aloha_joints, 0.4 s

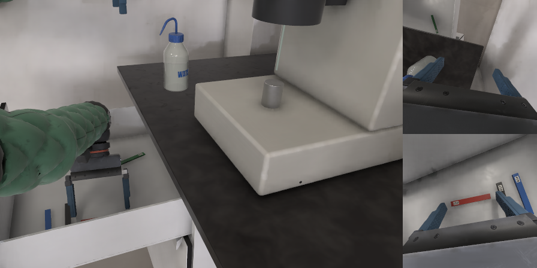R joints 63 24 -103 90 58 -97 -8, 666 -98 690, -6 -50 -87, -99 12 0, 110. L joints 50 41 -35 97 60 -116 34, 820 356 1060, 0 0 -100, 0 100 0, 110. Torso joints 773. Camera 653 -688 1234, 35 78 -52, 92 -38 5
[0.868, 0.718, -0.606, 1.689, 1.054, -2.020, 0.592, 1.00, 1.094, 0.415, -1.798, 1.574, 1.018, -1.697, -0.131, 1.00, 0.773]

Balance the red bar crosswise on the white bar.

[0.867, 0.718, -0.606, 1.688, 1.054, -2.019, 0.591, 1.00, 1.090, 0.419, -1.818, 1.559, 1.012, -1.668, -0.135, 1.00, 0.774]
